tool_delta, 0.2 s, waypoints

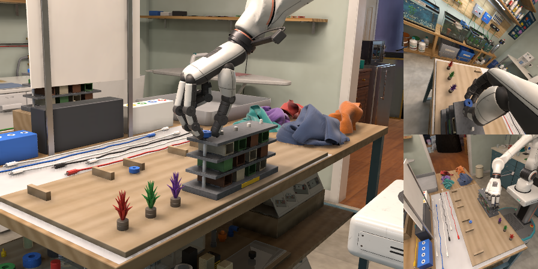R 17 220 997, 1 100 -1, -97 0 -26, 18, tips 21 48 176, 34 87 178, 9 87 178, -14 59 80, -31 59 73. Base. Camera 1233, 1 23 97, 100 -3 0

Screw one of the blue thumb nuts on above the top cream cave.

R499500498499498524486t501518495i499493498m499492497r500501499l500500499 B500501500
